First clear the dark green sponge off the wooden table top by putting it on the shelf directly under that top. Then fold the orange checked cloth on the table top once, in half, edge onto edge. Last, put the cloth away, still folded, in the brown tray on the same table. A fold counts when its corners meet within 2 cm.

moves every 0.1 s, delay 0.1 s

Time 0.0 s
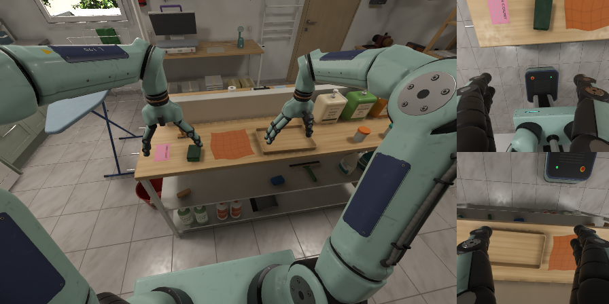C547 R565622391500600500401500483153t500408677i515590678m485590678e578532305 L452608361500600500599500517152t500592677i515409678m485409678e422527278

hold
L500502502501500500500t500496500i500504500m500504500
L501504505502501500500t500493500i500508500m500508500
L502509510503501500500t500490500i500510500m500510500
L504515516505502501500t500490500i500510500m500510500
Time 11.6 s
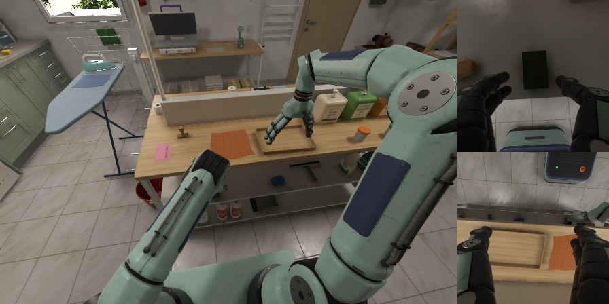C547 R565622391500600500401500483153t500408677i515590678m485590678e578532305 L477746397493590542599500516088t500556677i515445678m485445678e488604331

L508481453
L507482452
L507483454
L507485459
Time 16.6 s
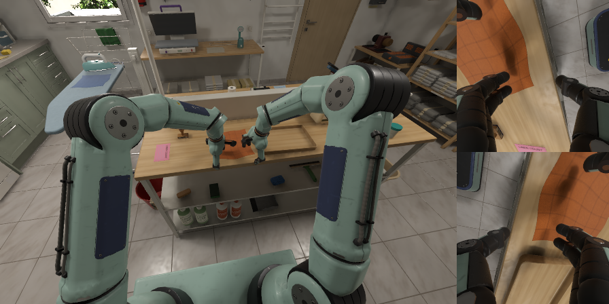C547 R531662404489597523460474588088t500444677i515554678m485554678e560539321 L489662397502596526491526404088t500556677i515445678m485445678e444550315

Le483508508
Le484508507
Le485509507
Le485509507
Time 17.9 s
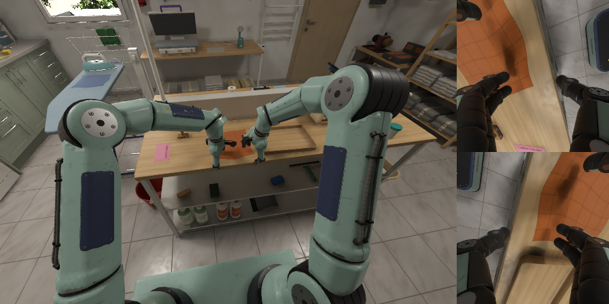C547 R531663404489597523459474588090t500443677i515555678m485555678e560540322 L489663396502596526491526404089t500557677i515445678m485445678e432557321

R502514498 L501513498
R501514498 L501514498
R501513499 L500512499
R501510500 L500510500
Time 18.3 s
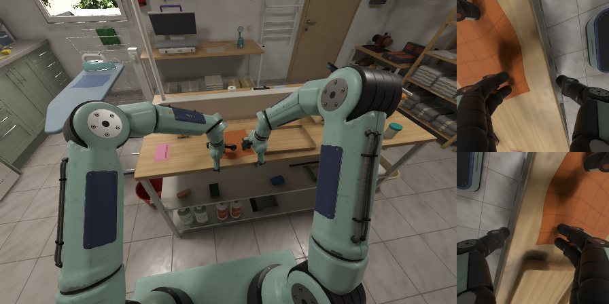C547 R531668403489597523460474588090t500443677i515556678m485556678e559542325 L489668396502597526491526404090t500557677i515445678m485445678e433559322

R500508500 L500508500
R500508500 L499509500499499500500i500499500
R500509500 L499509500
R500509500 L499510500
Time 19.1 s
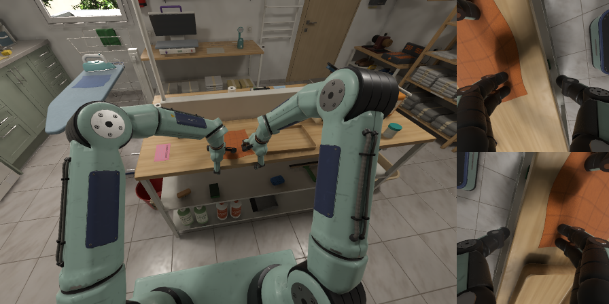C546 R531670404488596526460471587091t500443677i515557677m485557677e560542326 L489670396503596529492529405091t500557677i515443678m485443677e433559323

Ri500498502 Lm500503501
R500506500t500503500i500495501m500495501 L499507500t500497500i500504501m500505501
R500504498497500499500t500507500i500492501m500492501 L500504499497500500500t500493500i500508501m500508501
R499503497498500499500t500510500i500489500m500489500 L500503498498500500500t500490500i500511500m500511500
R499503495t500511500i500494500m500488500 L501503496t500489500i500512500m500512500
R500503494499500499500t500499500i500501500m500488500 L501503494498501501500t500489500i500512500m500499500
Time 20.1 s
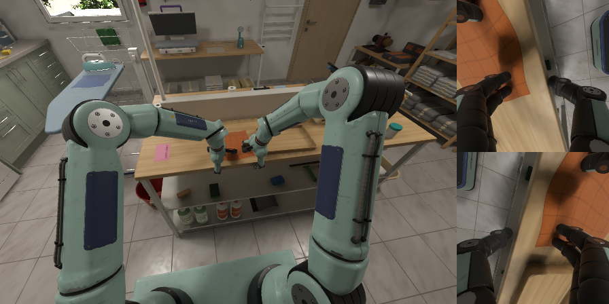C547 R531670401487595528460469586081t500448677i515555678m485549678e560540323 L490670394503595531492531405073t500544677i515451678m485445678e433556321

R500504494500500500500m500488500 L501504495i500512500
R500504494500500500500m500488500 L502503494500500501500
R500503494500500501500m500488500 L502504495501500501500i500512500
R501503494501500501500m500488500 L502504495501500500500i500512500
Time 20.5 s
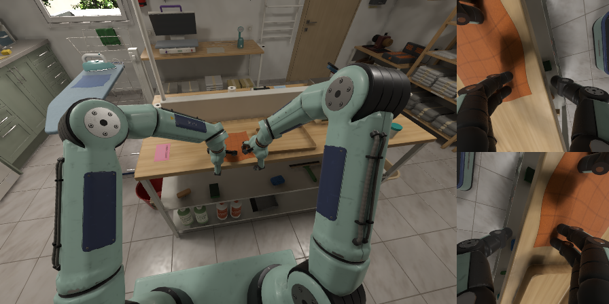C547 R531670400486594531460466585080t500448677i515555678m485546679e561539321 L491670393503594533492534406075t500547677i515453679m485445678e434555319

R501503494501500501500m500487499 L501503495501501500500i500512500
R500504494501500501500m500487499 L501503494501501500500i500513499
R500504494501500501500m500487499 L501503494502500500500i500513499
R500503494501500501500m500487499 L502504495502500500500i500513499e501498498
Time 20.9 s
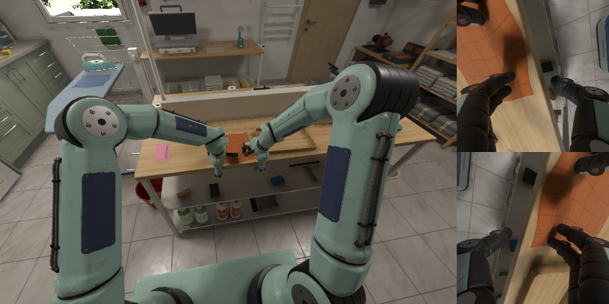C547 R531670398484593534461463584077t500448677i515555678m485541679e562538320 L491670391504593537492537407073t500547677i515457679m485445678e435553318

R500503494502501501500m500487499 L501503495503500501500i500514499e502498498
R500504494503501502500m500487499 L501504495504500501500i500514499e504496497
R500504493503500502500m500486499 L501503495504500500500i500514499e506495496
R501504493504500502500m500486499 L501504494504500500500i500515499
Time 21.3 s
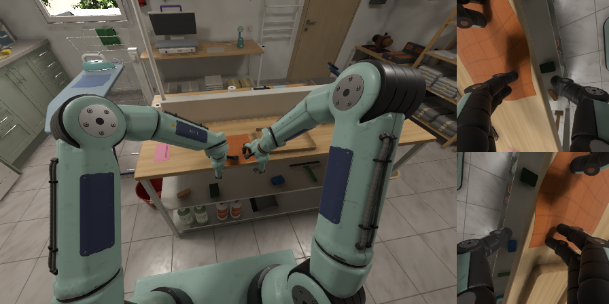C547 R531670397483590539462457582075t500448677i515555678m485535679e562537318 L492670390504590542492543410070t500547677i515463679m485445678e436551316

R500504494504500502500i500499500m500494499 L501504494505501500500i500515499
R500505493505500503500t500512499i500491500m500491497 L501505494506501500500i500512499m500501501
R501505494506500504500t500523496i500482499m500483494 L501505494507500500500t500488498i500511496m500510500
R501504494508500504500t500530493i500476497m500477492 L501505493509500500500t500481496i500515494m500515499e514495496
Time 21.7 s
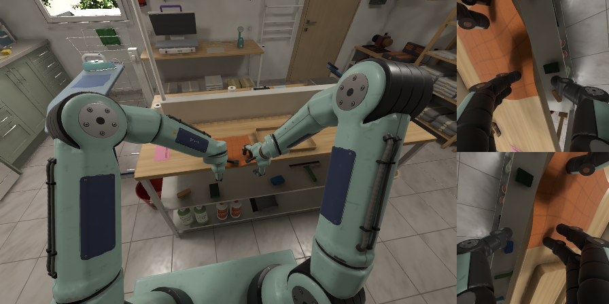C547 R531670394479586547464448578063t500455676i515550678m485530678e563536317 L492670388505586551492552415067t500546677i515469680m485445678e439548313

R501504493509500505500t500521495i500481497m500478494 L501505493510500500500t500487498i500512496m500511499e514496497
R500505493509500505500t500511498i500488498m500481497 L501505494510500499500t500496500i500509499m500505500e509500500
R501506494508501504500t500502501i500495500m500485499 L501505495509500499500
R501506495505500503500t500497503i500499501m500487499 L502504496507500499500t500501501i500508500
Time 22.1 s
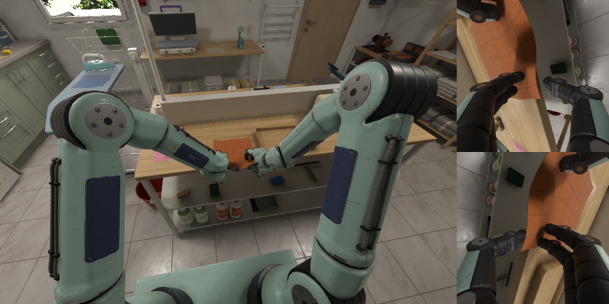C546 R531670393473576559468435569021t500480671i515528675m485518676e564537318 L493671386506577563493564423043t500532675i515475677m485458677e442547313

Rt500495504i500502502m500489500 Lt500499501i500509499m500502500
R500506497499500501500t500494503i500504502m500490499 Lt500502502i500499500m500501501
Rt500497502i500502501 Lt500499501i500500499m500504500
Rm500488498 Lt500495501m500507501
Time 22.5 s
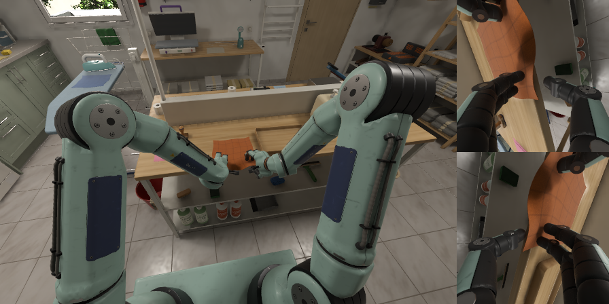C546 R531670392472573562469432566027t500475675i515530677m485519679e565537318 L493671386507574567494568427043t500532676i515475678m485459678e442548314

Ri500499500m500488498 Lt500491500i500501500m500510500
Rt500501500 Lt500490500i500500501m500511500
Rm500488497 Lt500495500m500511500
R500501501500500500500t500501500i500499500 L500500501500500500500t500495500m500511500
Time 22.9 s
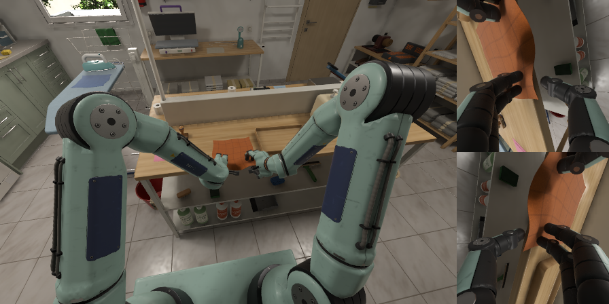C546 R531670392472573563469431566028t500474676i515530677m485518679e565537318 L493671385507574567494567426030t500523677i515472678m485470678e443548314

Rt500501500 Lt500497499i500504499m500503499
R500502500t500502499i500498500m500488497 Lt500486495i500513496m500511496
Rt500503499i500498500m500489497 Lt500477490i500521493m500519493
Rt500503499i500497500m500488497 Lt500476488i500522492m500521492
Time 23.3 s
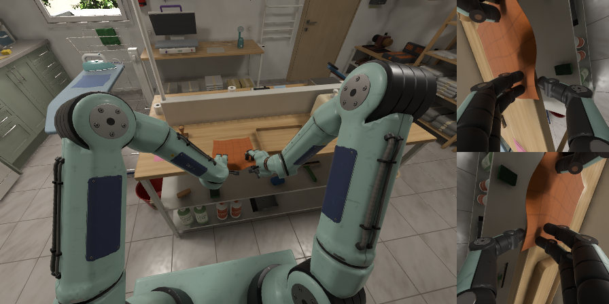C547 R531669392472572563469431565024t500475675i515528677m485515679e565537318 L493671385507574567494568427014t500514674i515477677m485476677e442548313

Rt500503499m500488496 Lt500487494i500517495m500516495
R501506499498500500500t500497502i500501501m500497499 L499505499t500496499i500511497m500509498
R501510498496500500500t500500502i500498501m500498499 L499507499498500501500t500500501i500507498m500506499
R500512497495501500500t500501502i500497501 Lt500503503i500505499m500504500
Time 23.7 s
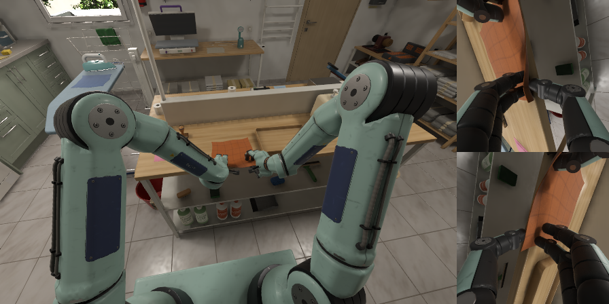C546 R531669392472572563469431565023t500476676i515527678m485516679e565537318 L493670386507573568494568427000t500503670i515482676m485481676e443548314

Rt500504501i500495500m500496499 Lt500506504i500503500m500502500
Rt500503500i500495500m500496499 Lt500508504i500502501m500500501
R499509500i500495500m500496499 L500507500t500505503m500501501
Rt500505498i500497499m500492498 L500507501t500503501
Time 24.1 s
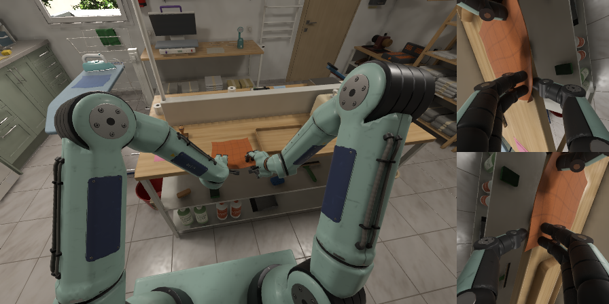C546 R531670392472573562470432567020t500479677i515523678m485521679e564537319 L493670386506574567493568427006t500509674i515481677m485480677e443548314

Rt500501500i500495500m500497499 Lt500502501i500502500m500501500
Rm500496499
R500507500t500501501i500499500m500498499 Lt500499500i500504500m500503500
R500506500t500504501m500499500 L500504501
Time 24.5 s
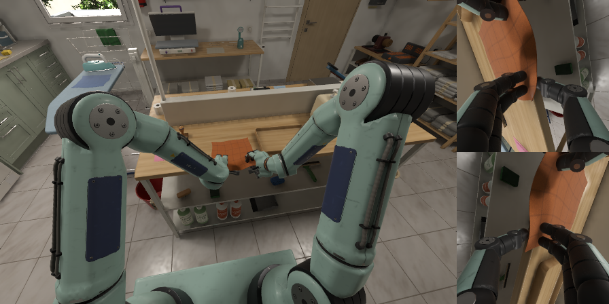C546 R531670392472573562470432567019t500481676i515522679m485522678e565537319 L493670385506574567494568427010t500512675i515480677m485479677e443548314

R499504499t500505500 L500503500
R499502499t500506500i500499500m500499500 L500502500i500505499m500504499
R499500499t500506500 L500500499t500498499i500506499m500505499
R500499499t500505500 L500499499t500497499
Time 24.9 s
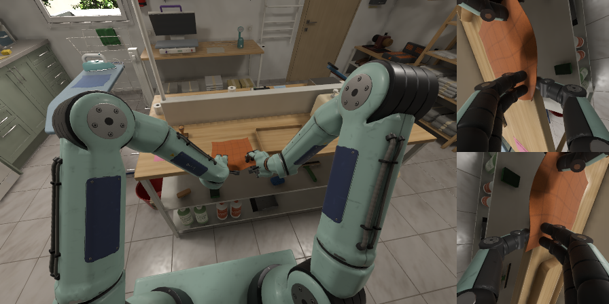C547 R531670391472574561470433568013t500488677i515523678m485523679e565537317 L493670385506574567493567426008t500511675i515481678m485480677e443547312

R500499499t500506500 L500499499t500497499i500507498m500505499
R500499499t500506500 Lt500496499i500506498m500505499
Rt500502499i500497499m500497499 Lt500496499i500506499m500505499
Rt500505497i500493498m500493498 Li500505499
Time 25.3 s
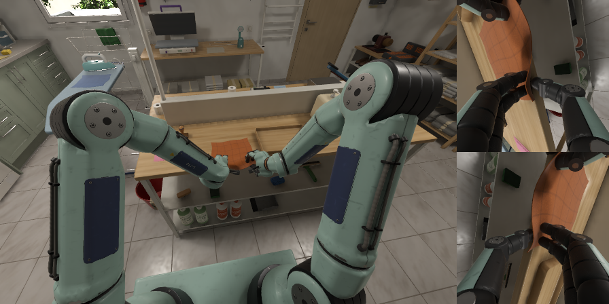C547 R531670390472575560470434568005t500494677i515522678m485522678e565536316 L493669384506574567493567426001t500508674i515485677m485483677e442546312

Rt500508496i500491498m500491498 Lt500496498i500506498m500505498
Rt500508496i500492498m500492498 Lt500496499i500505499m500505499
Rm500492498 L500501500t500495498i500506498
hold
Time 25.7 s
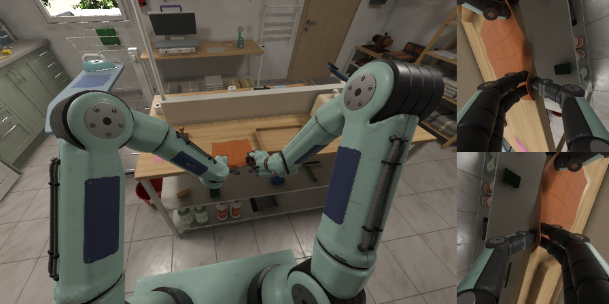C547 R531669391472575561469433568000t500497675i515517677m485520678e565536316 L493669384506574567493567426001t500508675i515485677m485484677e443546312

Lt500498499i500504499m500503499
Lt500497499m500504499
Lt500498499i500503499m500503499
Lt500499500
hold
R501499499 L500499499m500502499
R501496498 L500496499
R501491497 L500490498t500498499m500503499
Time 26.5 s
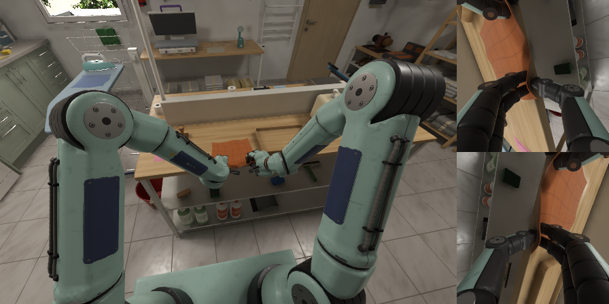C547 R531668390472575560469433568000t500497675i515517677m485519678e566535315 L493669384506574566493567426000t500508675i515487677m485485677e442546311

R501486496 L500485496t500497499i500503500
R501482496m500494498 L501481495m500503500
R501480495 L501480494t500496498i500504499m500503499
R501481495 L501481495t500495498i500505498m500504499
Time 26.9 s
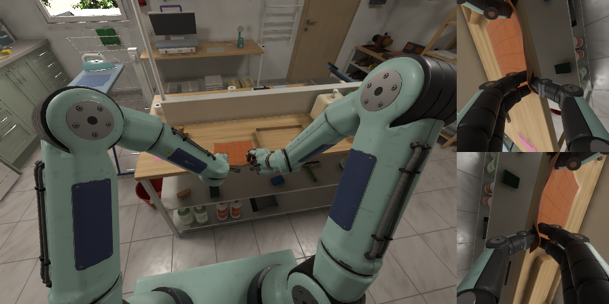C547 R531663389472575560470434568000t500498674i515516677m485515677e568533310 L494662382506574567493567426000t500507675i515487677m485487677e441543308

R500483496 L501484495t500494498m500504499
R500488497 L500488497i500506498
R500492498 L500493498
L500496500t500494497m500505498
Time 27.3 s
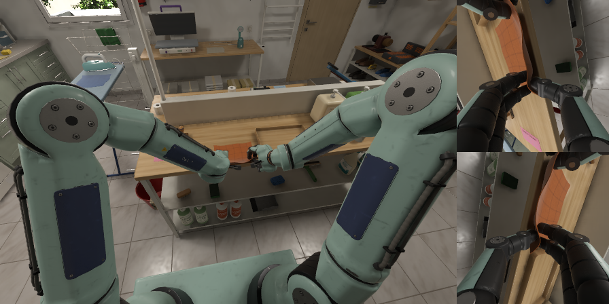C547 R532656387472575560470434568000t500498674i515516677m485515677e571529302 L494656381506574566493567426000t500506675i515488677m485487677e440538302

hold
hold
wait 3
R500499503 L499500503
R500499507498500500500 L499499507498501499500
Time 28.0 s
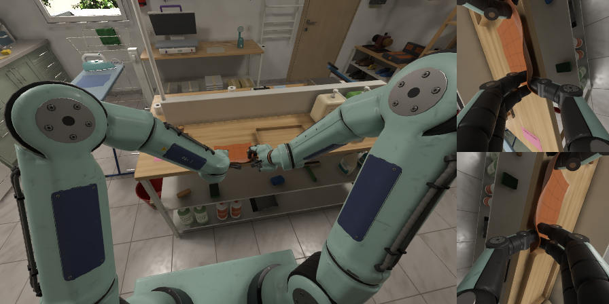C547 R532656387472575560470434568000t500498674i515516677m485515677e571529302 L494656381506574566493567426000t500506675i515488677m485487677e440538302

R500498513496500500500 L498498514496501499500
R499497518494501500500 L497496520494501499500
R498496522493501499500 L497496524493501499500
R497495524492500498500 L497495525492501499500e488510512
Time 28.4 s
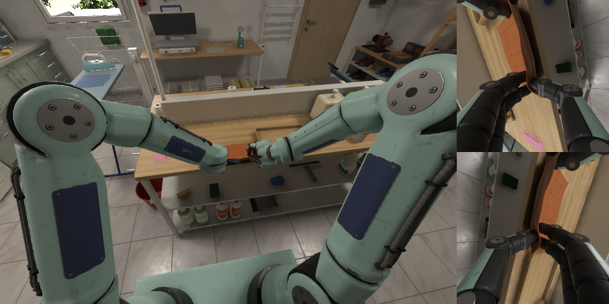C547 R531655393473579555470438573000t500498674i515516677m485515677e571531305 L493655387508579561493562422000t500506675i515488677m485487677e438539304

R497496524491500497500 L496496526491500500500e486514516
R497497524491500496500 L496497525490500501500e488517518
R497498524491500496500 L497498524490501501500e489520521
R496500525490499495500 L496500525489501501500
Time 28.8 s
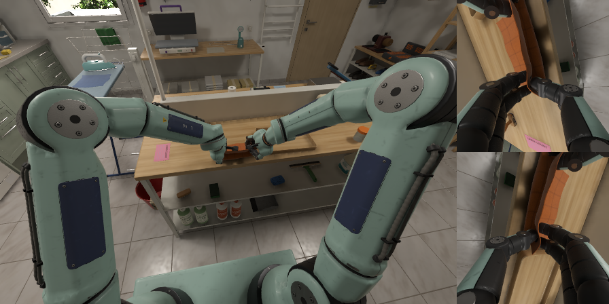C547 R530654403477586545467449580000t500498674i515516677m485515677e570534312 L492653397507586550493551414000t500506675i515488677m485487677e433546311

R496504526490499495500 L495503526489501501500
R496507526490500495500 L496508525489501501500
R497509523490500496500 L497509523489501501500
R496510520491500496500 L497510520490500501500
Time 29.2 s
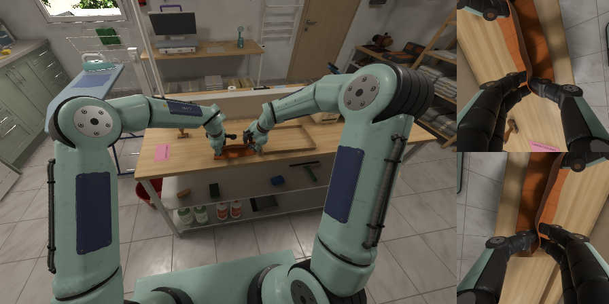C547 R528656413482593531464464586000t500498674i515516677m485515677e564541324 L490656407507593536491536407000t500506675i515488677m485487677e433558322

R497510518492500497500 L497510518492500501500
R498509515493499497500 L498510515493500501500
R499509512494499497500 L498508512494501501500
R498508510495500497500 L498508510494501501500
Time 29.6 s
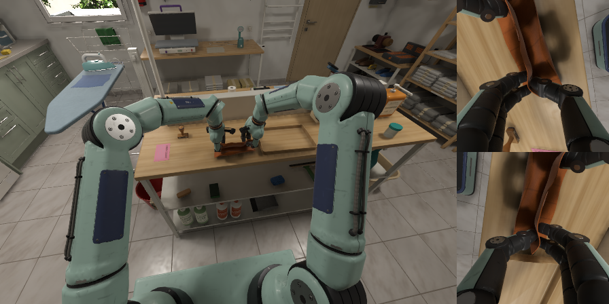C547 R527660419486597520462477589000t500498674i515516677m485515677e559549333 L490660414506597524491524403000t500506675i515488677m485487677e437568329

R498506508496500498500 L498506508495500501500
R499504506 L499505506
R501503503499500499500 L500503503499500500500
R500501501 L500501501
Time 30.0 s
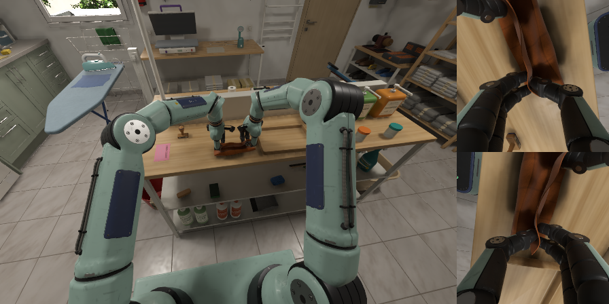C547 R527662422489598515461482590000t500498674i515516677m485515677e557553336 L489662417505598518490518402000t500506675i515488677m485487677e440572331

hold
hold
R501500500i500495499
hold
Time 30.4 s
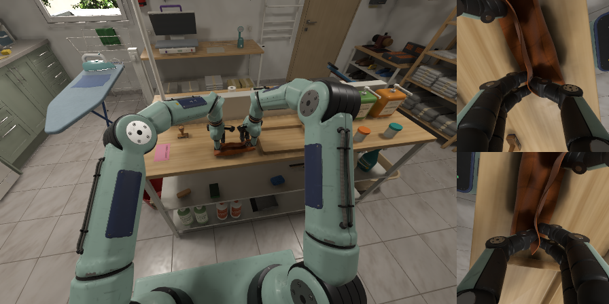C547 R527663423489598514461483590000t500498674i515516677m485515677e557553337 L489662417505598517490518402000t500506675i515488677m485487677e440573332

L500499499
R501498498501500500500 L500498497501500500500
R502496494503500501500 L500496494503500500500
R502494490505500502500 L500494490505500500500
R502493487506500503500m500496499 L501493486506500499500
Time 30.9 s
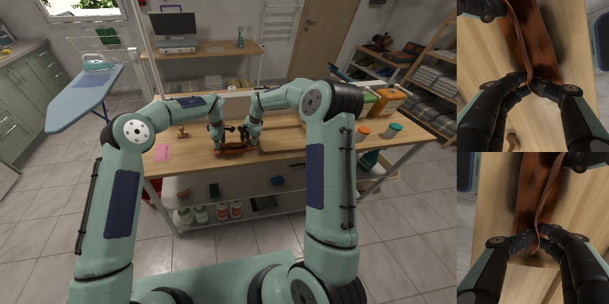C547 R527662421488598517461480590000t500498674i515516677m485515677e559550334 L489661416505598520490521403000t500506675i515488677m485487677e438569329

R503493484506500503500 L502493483507500499500
R503494484506501503500 L502494483507500499500
R503494485506501502500t500506498 L502495484506499499500
R502496488505500502500 L501497487505499499500
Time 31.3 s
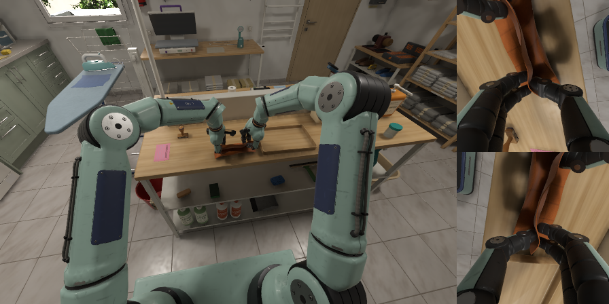C547 R528659416485596525463471588000t500498674i515516677m485515677e562545328 L490659410506596529490529405000t500506675i515488677m485487677e435561325

R501498492 L501498491503500500500
R501499496501500501500i500494498m500495498 L501499495
R501500498t500506497
L499500500500500500500
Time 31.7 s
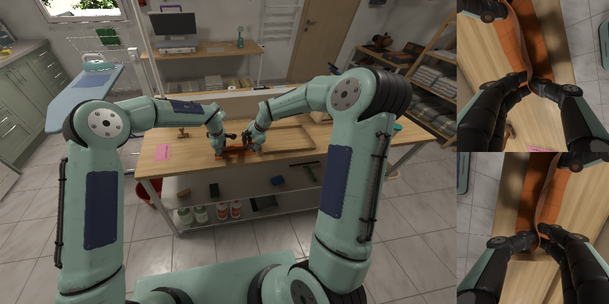C547 R528658412483594529463466587000t500498675i515516677m485515677e564541324 L491658406507594534491534406000t500506675i515488677m485487677e434557321

hold
hold
hold
R500501502 L500501501
R500502503499500499500 L499502503499500500500
